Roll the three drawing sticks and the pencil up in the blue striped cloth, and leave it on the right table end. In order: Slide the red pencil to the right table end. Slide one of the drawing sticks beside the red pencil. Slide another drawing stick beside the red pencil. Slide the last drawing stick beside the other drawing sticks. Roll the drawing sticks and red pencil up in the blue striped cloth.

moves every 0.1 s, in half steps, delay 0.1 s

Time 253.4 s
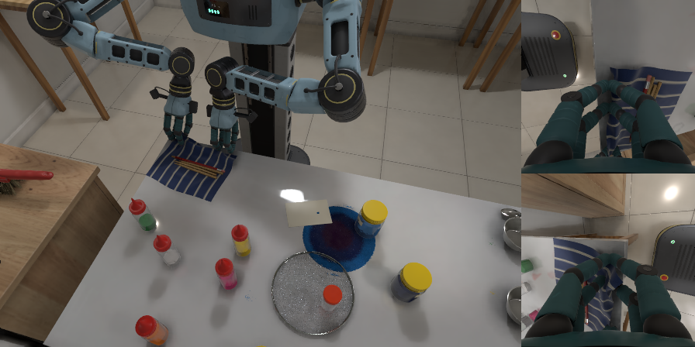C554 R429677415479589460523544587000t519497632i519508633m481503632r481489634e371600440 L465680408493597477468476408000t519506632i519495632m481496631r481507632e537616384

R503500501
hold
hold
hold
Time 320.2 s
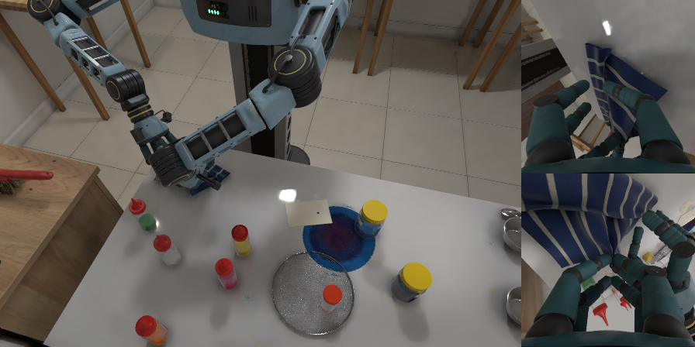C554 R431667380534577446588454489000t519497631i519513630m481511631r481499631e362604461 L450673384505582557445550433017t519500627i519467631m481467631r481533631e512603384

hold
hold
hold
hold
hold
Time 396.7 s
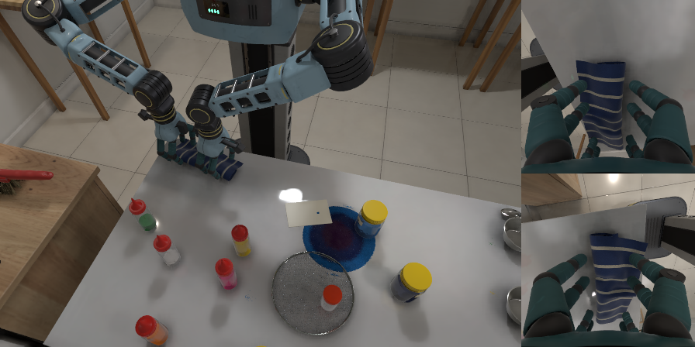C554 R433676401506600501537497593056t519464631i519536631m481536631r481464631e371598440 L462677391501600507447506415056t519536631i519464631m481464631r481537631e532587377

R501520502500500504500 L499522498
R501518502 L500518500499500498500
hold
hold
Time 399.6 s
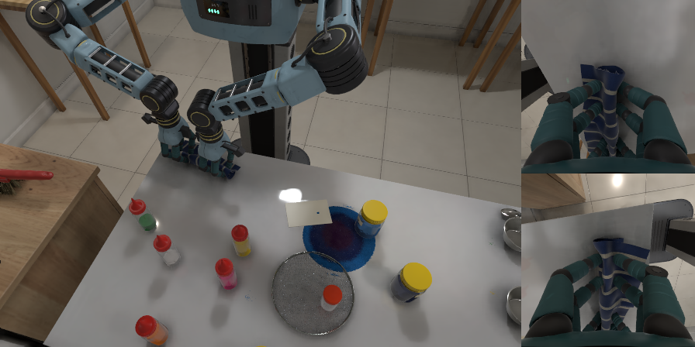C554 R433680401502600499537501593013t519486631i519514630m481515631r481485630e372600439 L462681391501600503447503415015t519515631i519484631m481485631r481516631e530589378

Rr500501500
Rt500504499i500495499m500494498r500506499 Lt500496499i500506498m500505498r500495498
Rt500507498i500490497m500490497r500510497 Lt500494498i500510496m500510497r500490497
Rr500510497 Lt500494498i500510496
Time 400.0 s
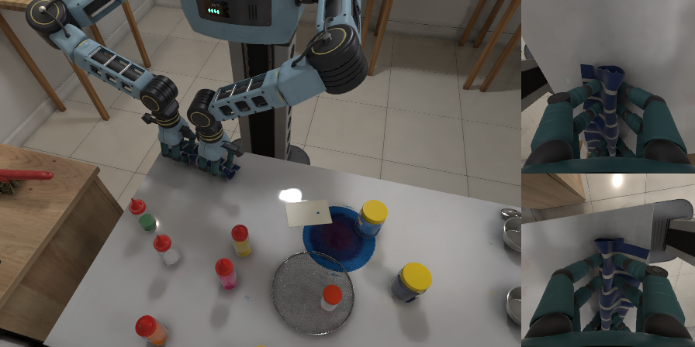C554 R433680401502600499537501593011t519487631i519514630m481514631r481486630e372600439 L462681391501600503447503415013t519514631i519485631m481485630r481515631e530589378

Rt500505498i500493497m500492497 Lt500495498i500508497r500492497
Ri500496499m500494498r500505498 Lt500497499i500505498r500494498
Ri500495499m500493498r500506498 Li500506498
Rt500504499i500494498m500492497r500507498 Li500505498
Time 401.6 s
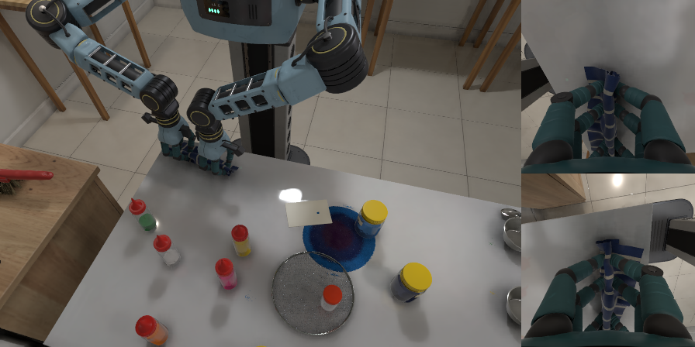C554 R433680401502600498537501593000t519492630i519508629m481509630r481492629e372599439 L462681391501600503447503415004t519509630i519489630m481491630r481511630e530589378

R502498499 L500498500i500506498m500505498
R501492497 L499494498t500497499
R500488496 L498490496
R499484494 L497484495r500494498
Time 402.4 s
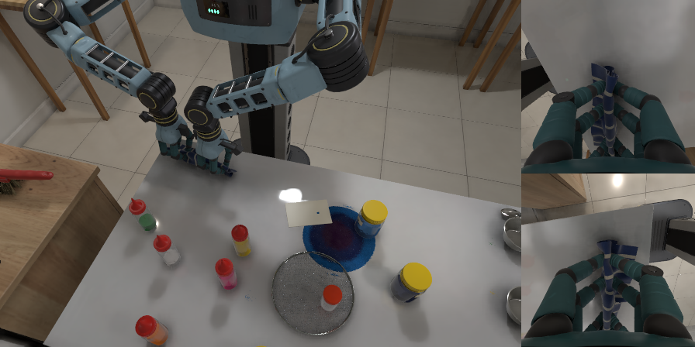C554 R432677399502600498537501593000t519492630i519508629m481509629r481492629e372598439 L461678389501600503447503415000t519508629i519491629m481492629r481510630e530587377

R496486493 L498486492i500507497
R498490496 L500490496t500496499m500507497
R499494498 L499494498
hold
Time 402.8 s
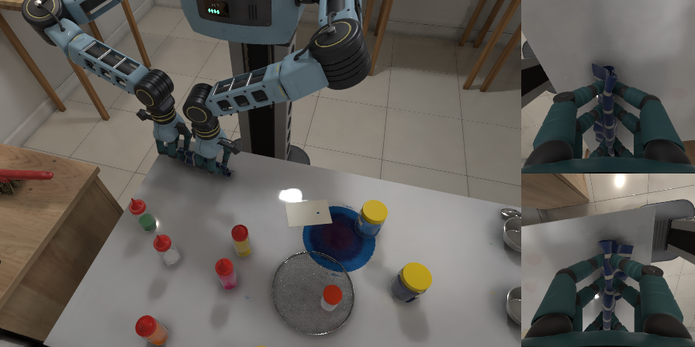C554 R432674398501600497537502593000t519492630i519508629m481509629r481492629e372597439 L460675388500600502447502415000t519508630i519492630m481492630r481509630e531586377

Li500508497r500492497
hold
hold
Lt500496498m500508497
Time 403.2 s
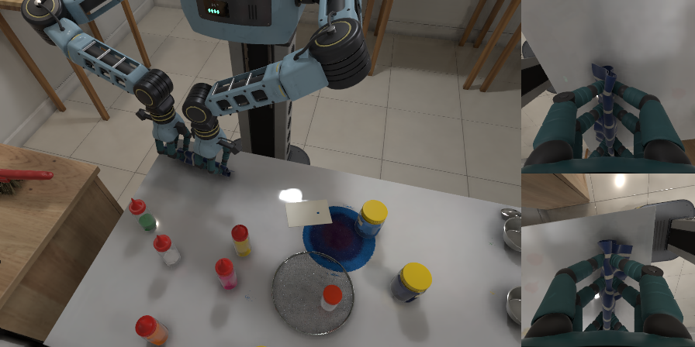C554 R432674397501600497537502593000t519492630i519508629m481509629r481492629e372597439 L460675387500600502447502415000t519507630i519491630m481492630r481509630e530586377

hold
hold
hold
hold
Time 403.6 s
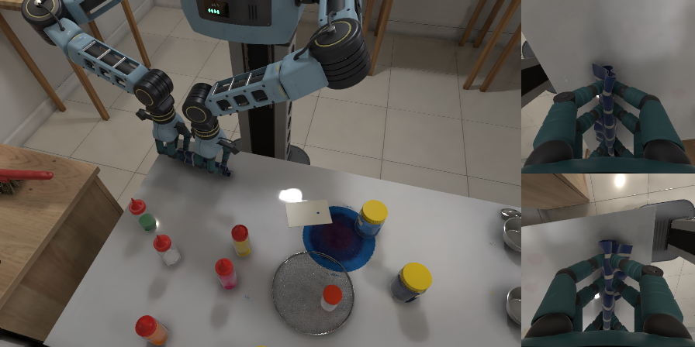C554 R432674398501600497537502593000t519492630i519508629m481509629r481492629e372597439 L460675387500600502447502415000t519507630i519491630m481492630r481509630e530586377

hold
hold
hold
hold
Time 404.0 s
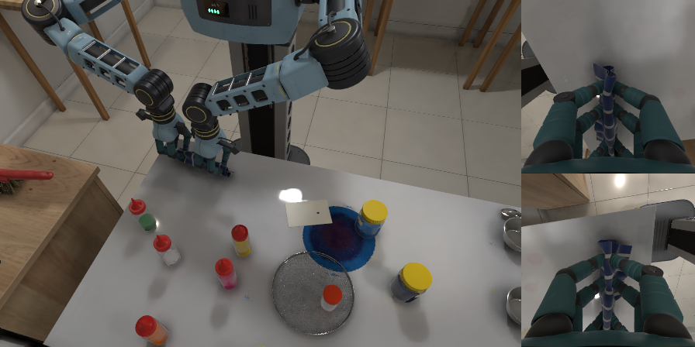C554 R432674398501600497537502593000t519492630i519508629m481509629r481492629e372597439 L460675387500600502447502415000t519507630i519492630m481492630r481509630e530586377

hold
hold
hold
hold
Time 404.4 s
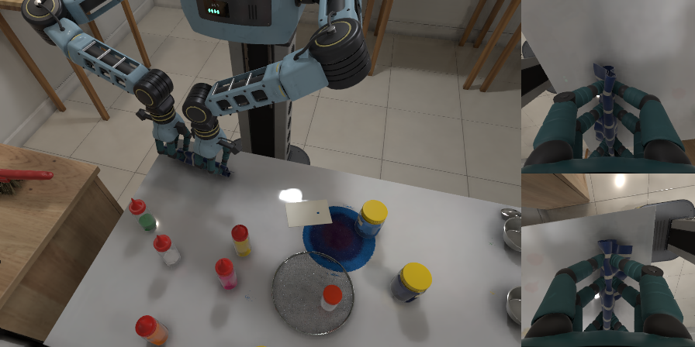C554 R432674398501600497537502593000t519492630i519508629m481508629r481492629e372597439 L460675387500600502447502415000t519507630i519492630m481492630r481509630e530586377

hold
hold
hold
hold
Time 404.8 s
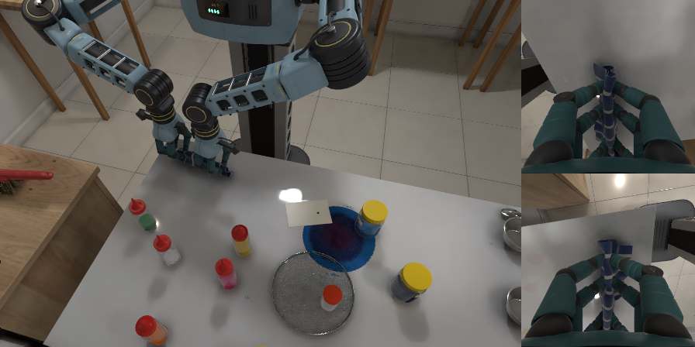C554 R432674398501600497537502593000t519492630i519508629m481508629r481492629e372597439 L460675387500600502447502415000t519507630i519492630m481492630r481509630e530586377

hold
hold
hold
hold
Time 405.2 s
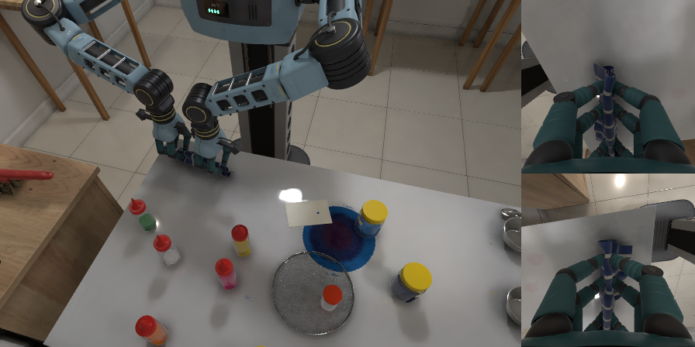C554 R432674398501600497537502593000t519492630i519508629m481508629r481492629e372597439 L460675387500600502447502415000t519507630i519492630m481492630r481509630e530586377

hold
hold
hold
hold
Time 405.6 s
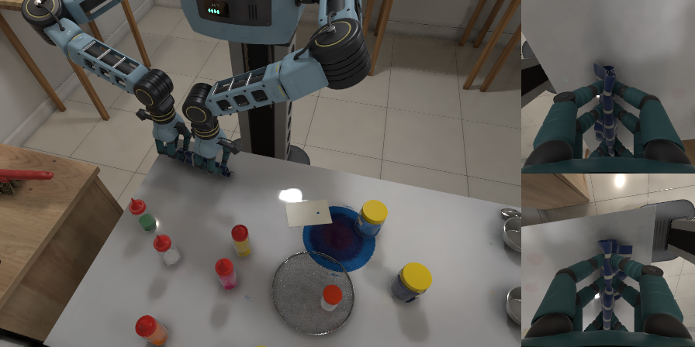C554 R432674398501600497537502593000t519492630i519508629m481508629r481492629e372597439 L460675387500600502447502415000t519507630i519492630m481492630r481509630e530586377

hold
hold
hold
hold
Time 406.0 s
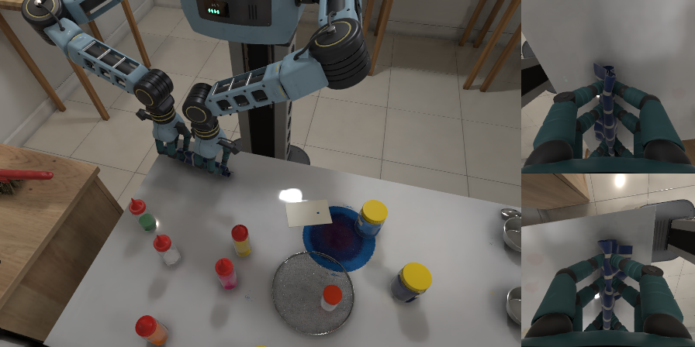C554 R432674398501600497537502593000t519492630i519508629m481508629r481492629e372597439 L460675387500600502447502415000t519507630i519492630m481492630r481509630e530586377

hold
hold
hold
hold
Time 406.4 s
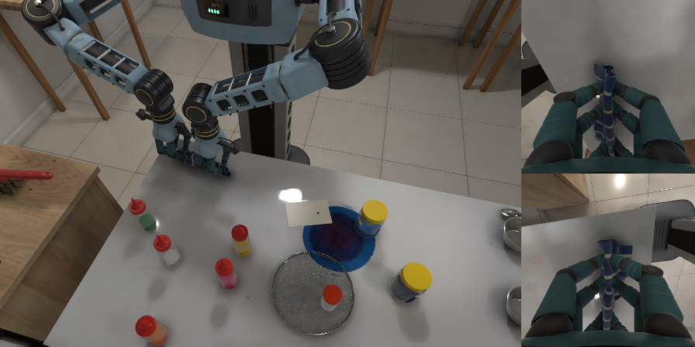C554 R432674398501600497537502593000t519492630i519508629m481508629r481492629e372597439 L460675387500600502447502415000t519507630i519492630m481492630r481509630e530586377

hold
hold
hold
hold
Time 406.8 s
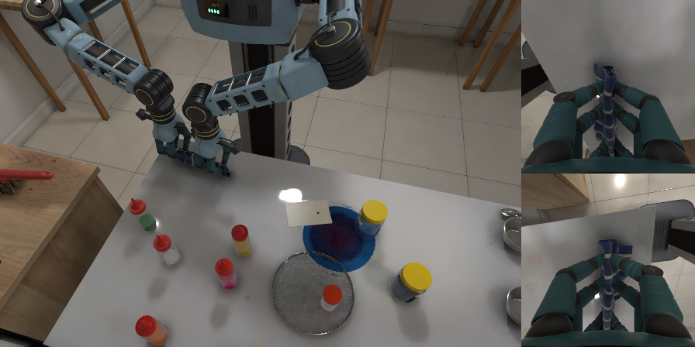C554 R432674398501600497537502593000t519492630i519508629m481508629r481492629e372597439 L460675387500600502447502415000t519507630i519492630m481492630r481509630e530586377

hold
hold
hold
hold
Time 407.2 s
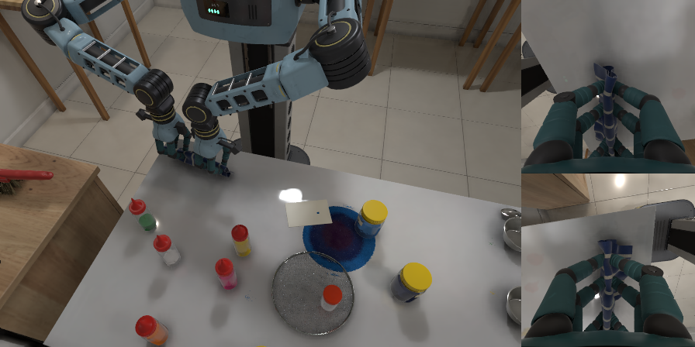C554 R432674398501600497537502593000t519492630i519508629m481508629r481492629e372597439 L460675387500600502447502415000t519507630i519492630m481492630r481509630e530586377

hold
hold
hold
hold
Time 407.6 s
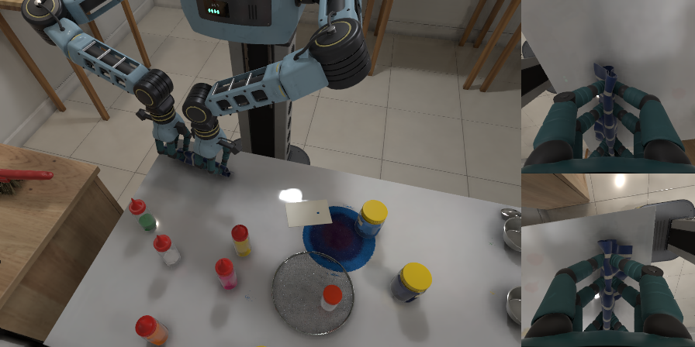C554 R432674398501600497537502593000t519492630i519508629m481508629r481492629e372597439 L460675387500600502447502415000t519507630i519492630m481492630r481509630e530586377

hold
hold
hold
hold
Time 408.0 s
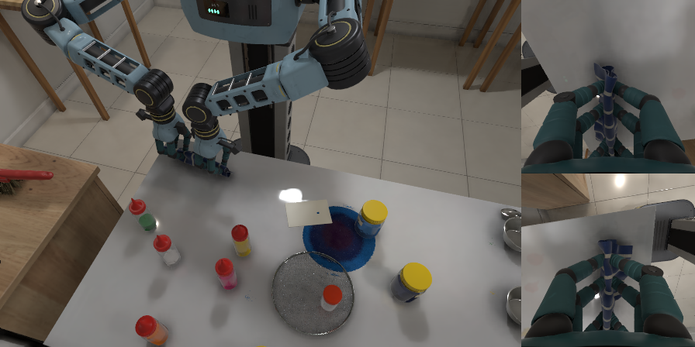C554 R432674398501600497537502593000t519492630i519508629m481508629r481492629e372597439 L460675387500600502447502415000t519507630i519492630m481492630r481509630e530586377

hold
hold
hold
hold
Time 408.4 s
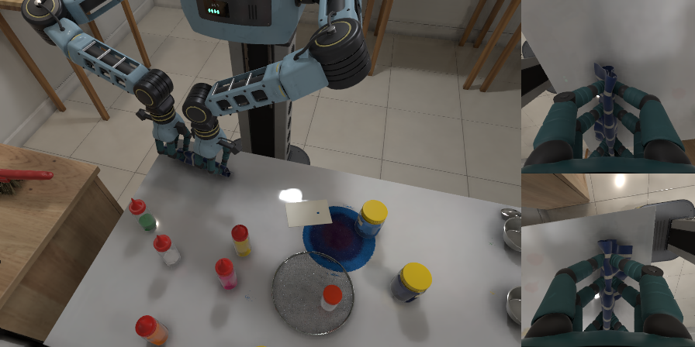C554 R432674398501600497537502593000t519492630i519508629m481508629r481492629e372597439 L460675387500600502447502415000t519507630i519492630m481492630r481509630e530586377

hold
hold
hold
hold
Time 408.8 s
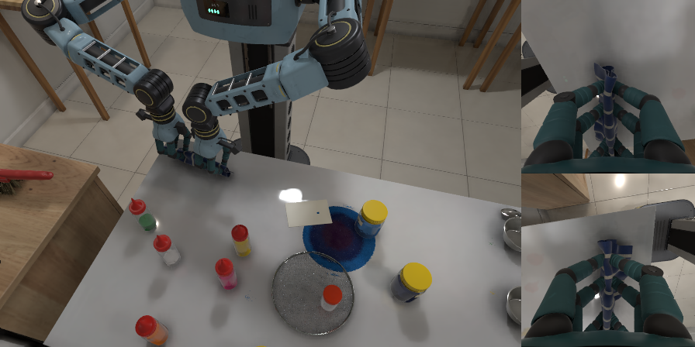C554 R432674398501600497537502593000t519492630i519508629m481508629r481492629e372597439 L460675387500600502447502415000t519507630i519492630m481492630r481509630e530586377

hold
hold
hold
hold
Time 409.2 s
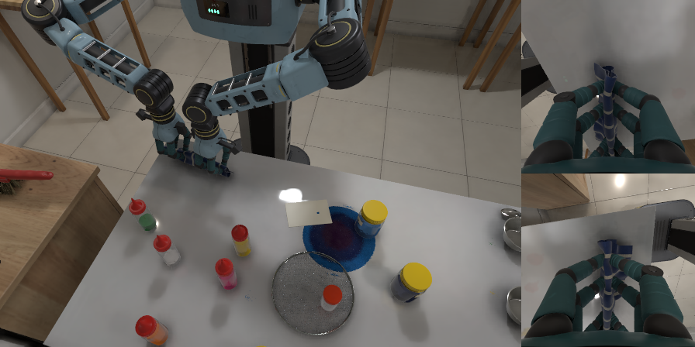C554 R432674398501600497537502593000t519492630i519508629m481508629r481492629e372597439 L460675387500600502447502415000t519507630i519492630m481492630r481509630e530586377

hold
hold
hold
hold
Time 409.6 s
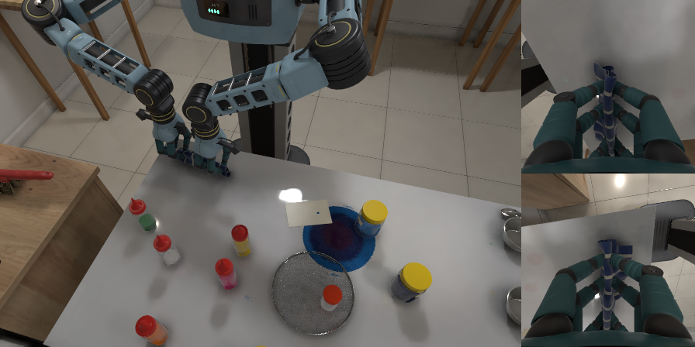C554 R432674398501600497537502593000t519492630i519508629m481508629r481492629e372597439 L460675387500600502447502415000t519507630i519492630m481492630r481509630e530586377

hold
hold
hold
hold
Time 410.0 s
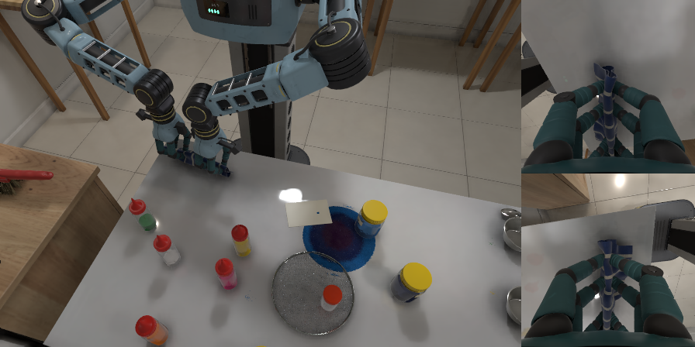C554 R432674398501600497537502593000t519492630i519508629m481508629r481492629e372597439 L460675387500600502447502415000t519507630i519492630m481492630r481509630e530586377

hold
hold
hold
hold
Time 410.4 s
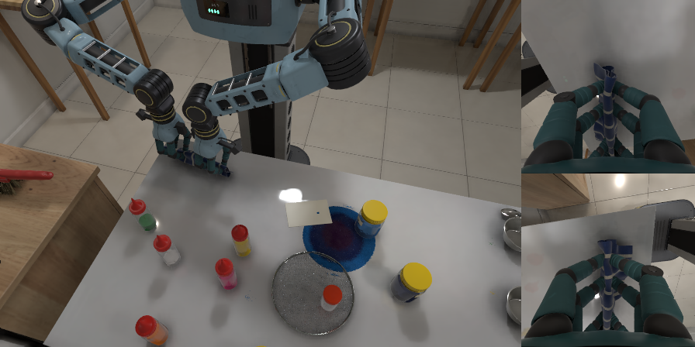C554 R432674398501600497537502593000t519492630i519508629m481508629r481492629e372597439 L460675387500600502447502415000t519507630i519492630m481492630r481509630e530586377

hold
hold
hold
hold
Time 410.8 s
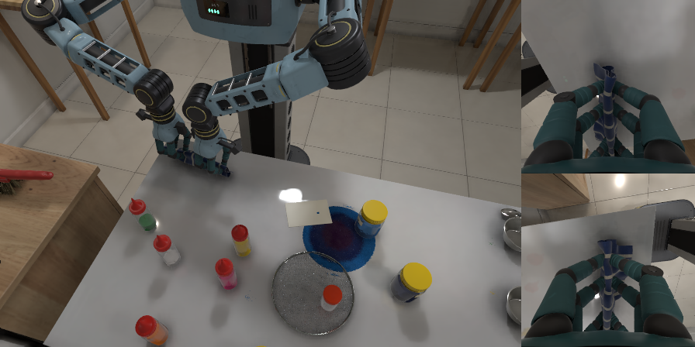C554 R432674398501600497537502593000t519492630i519508629m481508629r481492629e372597439 L460675387500600502447502415000t519507630i519492630m481492630r481509630e530586377

hold
hold
hold
hold
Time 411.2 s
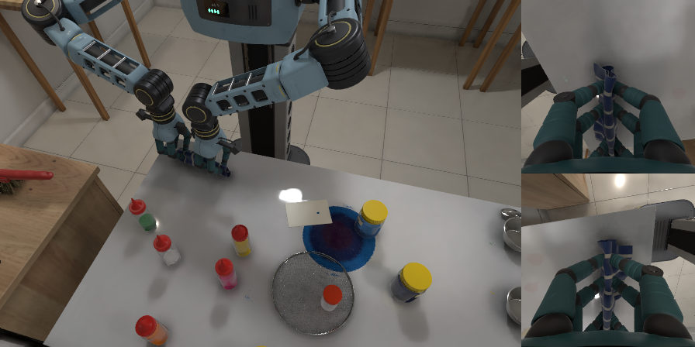C554 R432674398501600497537502593000t519492630i519508629m481508629r481492629e372597439 L460675387500600502447502415000t519507630i519492630m481492630r481509630e530586377

hold
hold
hold
hold
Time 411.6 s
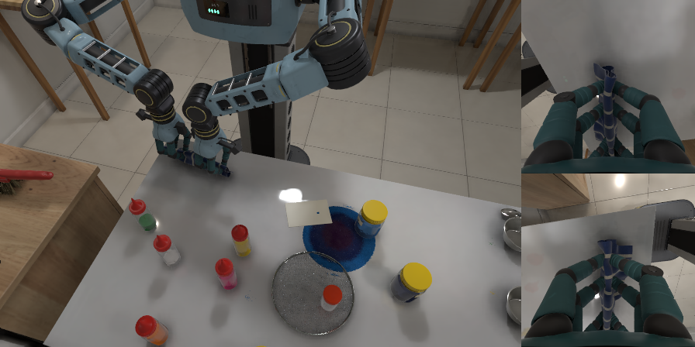C554 R432674398501600497537502593000t519492630i519508629m481508629r481492629e372597439 L460675387500600502447502415000t519507630i519492630m481492630r481509630e530586377

hold
hold
hold
hold
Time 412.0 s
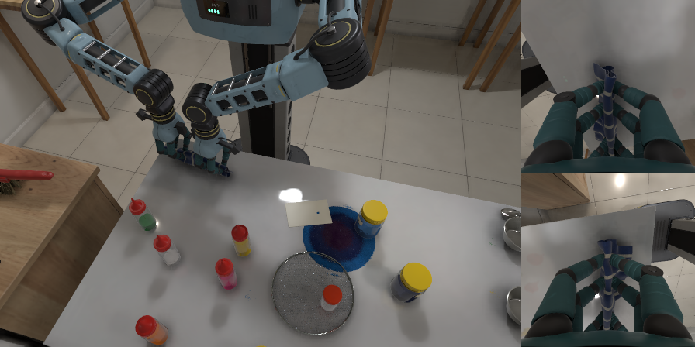C554 R432674398501600497537502593000t519492630i519508629m481508629r481492629e372597439 L460675387500600502447502415000t519507630i519492630m481492630r481509630e530586377

hold
hold
hold
hold
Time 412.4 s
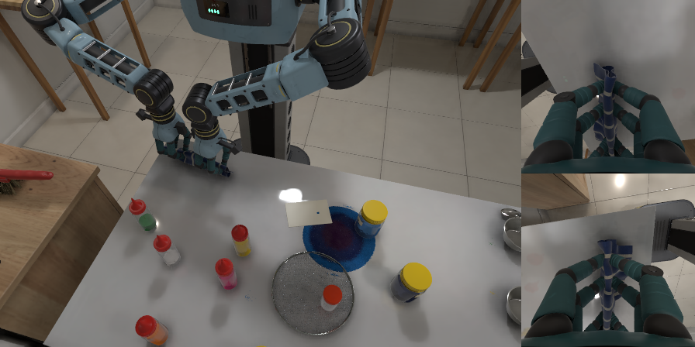C554 R432674398501600497537502593000t519492630i519508629m481508629r481492629e372597439 L460675387500600502447502415000t519507630i519492630m481492630r481509630e530586377

hold
hold
hold
R500496500498500501500 L501494497498500501500
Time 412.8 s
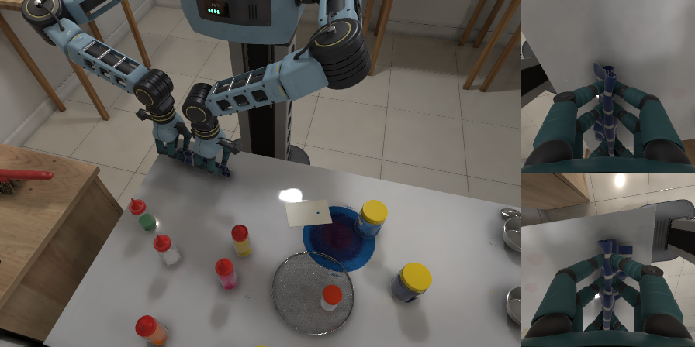C554 R432674398501600497537502593000t519492630i519508629m481508629r481492629e372597439 L460675387500600502447502415000t519507630i519492630m481492630r481509630e530586377

R500490496 L499490494
R497484490496500502500 L499486489496500502500
R496480484494500501500 L497482486495500503500
R494478480492500502500 L495478482493500504500
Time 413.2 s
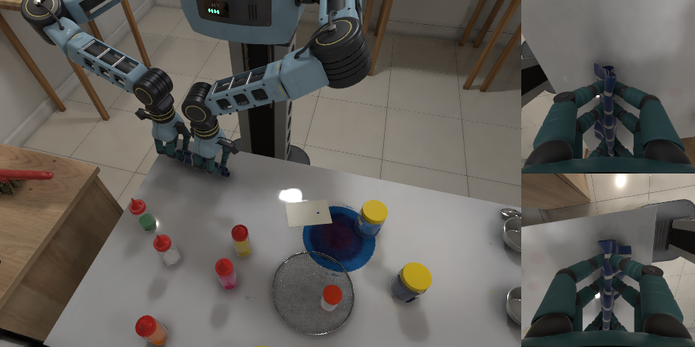C554 R431673397500600496537503593000t519492630i519508629m481508629r481492629e371596439 L460674386499600501447501415000t519508630i519492630m481492630r481509630e531585377

R493478481493500504500 L493476481493500504500
R493480481493500504500 L493478481493500504500
R492480480493500504500 L494480479493500504500
R493482477491500505500 L494484479491500505500
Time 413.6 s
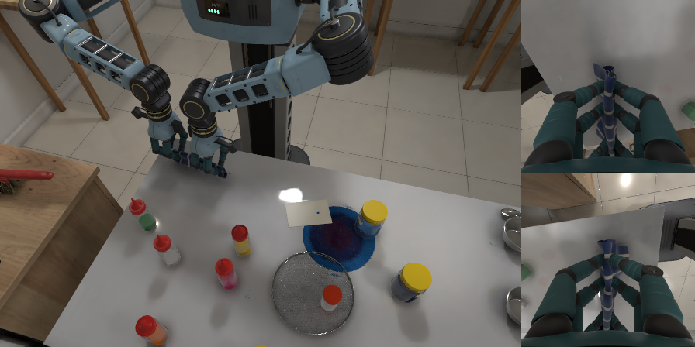C554 R430669393499600492537508592000t519492630i519508629m481508629r481492629e371594439 L459670383497600497447496415000t519508630i519492630m481492630r481509630e531583377

R493484477489500505500 L493486477489500505500
R492488475489500505500 L492488475489500505500
R492490475487500505500e502488495 L492490475488500506500e498488501
R492492475487500505500 L491492473488500506500
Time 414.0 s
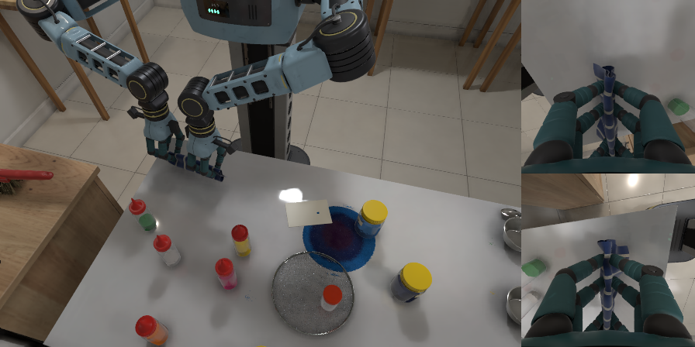C554 R428666389496599487537514592000t519492630i519508629m481508629r481492629e371593438 L457668379495600492447491415000t519508630i519492630m481492630r481509630e532582377

R492492475487500505500 L490492476488500508500
R492492480489500505500 L492492480490500507500
R493494486 L494494483491500505500
R495496491495500503500 L497496490
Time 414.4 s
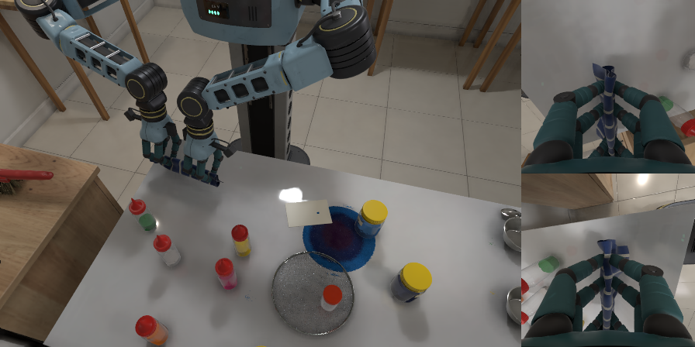C554 R426665384493598479537522590000t519492630i519508629m481508629r481492629e371591438 L455667374490598485448482416000t519508630i519492630m481492630r481509630e532580377

hold
L500498500
hold
hold
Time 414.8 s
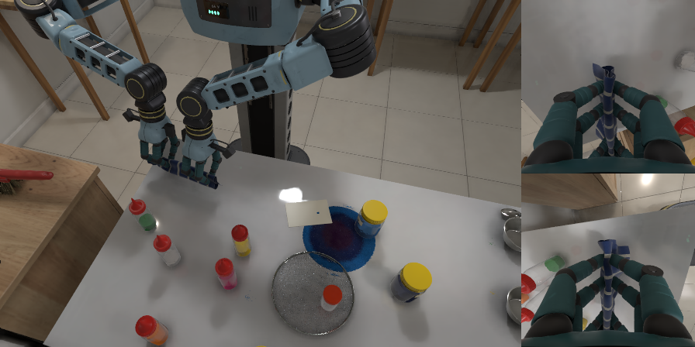C554 R426665383492597478536523590000t519492630i519508629m481508629r481492629e371591438 L454667373490598483448481417000t519508630i519492630m481492630r481509630e531580377

hold
hold
hold
hold
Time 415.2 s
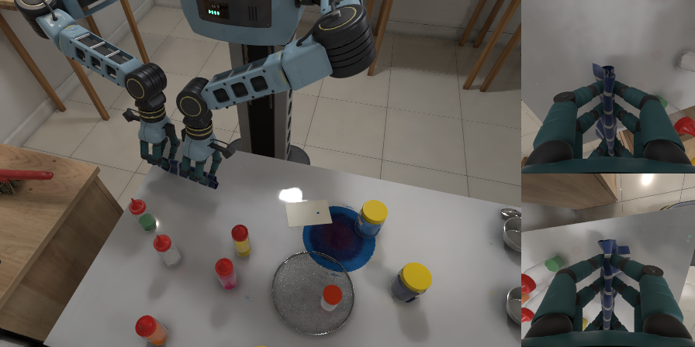C554 R426665383492597478536523590000t519492630i519508629m481508629r481492629e371591438 L454667373490598483448481417000t519508630i519492630m481492630r481509630e531580377

hold
hold
hold
hold
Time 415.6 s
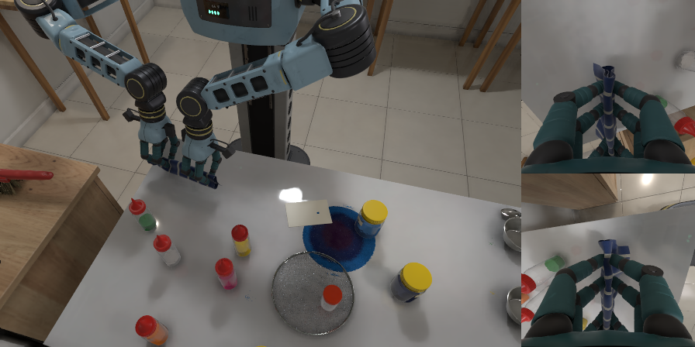C554 R426665383492597478536523590000t519492630i519508629m481508629r481492629e371591438 L454667373490598483448481417000t519508630i519492630m481492630r481509630e531580377

hold
hold
hold
hold
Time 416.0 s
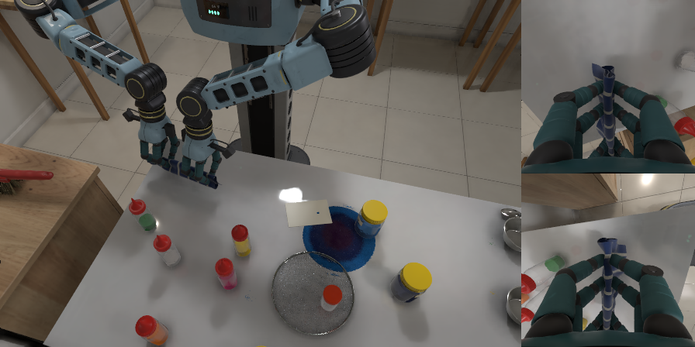C554 R426665383492597478536523590000t519492630i519508629m481508629r481492629e371591438 L454667373490598483448481417000t519508630i519492630m481492630r481509630e531580377

hold
hold
hold
hold
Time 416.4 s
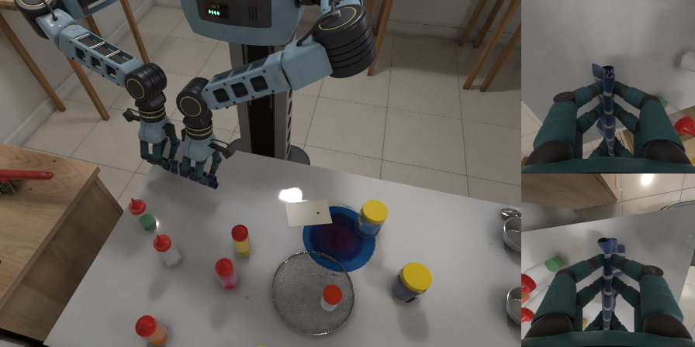C554 R426665383492597478536523590000t519492630i519508629m481508629r481492629e371591438 L454667373490598483448481417000t519508630i519492630m481492630r481509630e531580377

hold
hold
hold
hold
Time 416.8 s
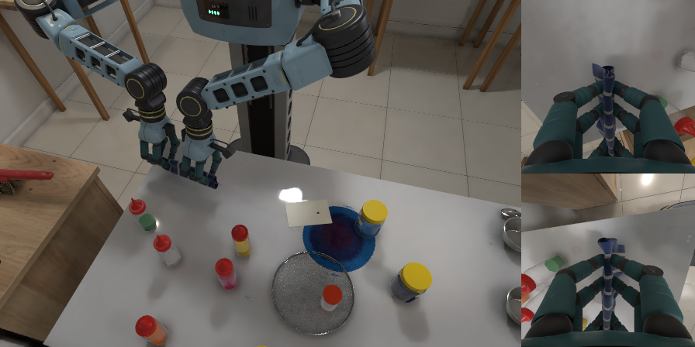C554 R426665383492597478536523590000t519492630i519508629m481508629r481492629e371591438 L454667373490598483448481417000t519508630i519492630m481492630r481509630e531580377

hold
hold
hold
hold
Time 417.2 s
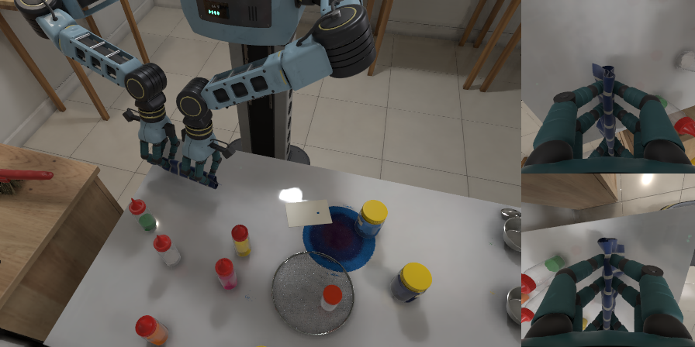C554 R426665383492597478536523590000t519492630i519508629m481508629r481492629e371591438 L454667373490598483448481417000t519508630i519492630m481492630r481509630e531580377

hold
hold
hold
hold
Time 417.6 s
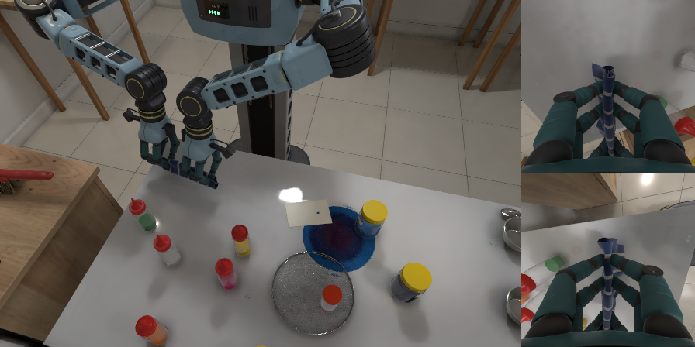C554 R426665383492597478536523590000t519492630i519508629m481508629r481492629e371591438 L454667373490598483448481417000t519508630i519492630m481492630r481509630e531580377

hold
hold
hold
hold
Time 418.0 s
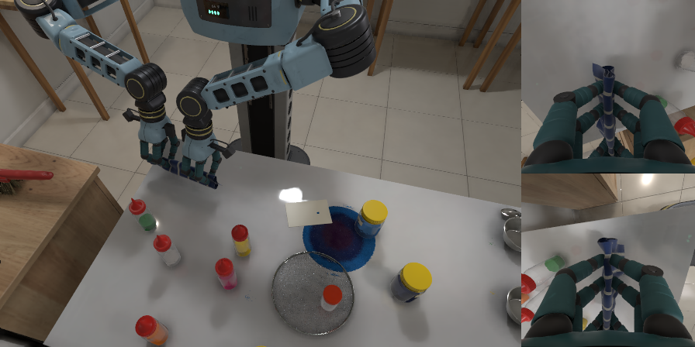C554 R426665383492597478536523590000t519492630i519508629m481508629r481492629e371591438 L454667373490598483448481417000t519508630i519492630m481492630r481509630e531580377

hold
hold
hold
hold
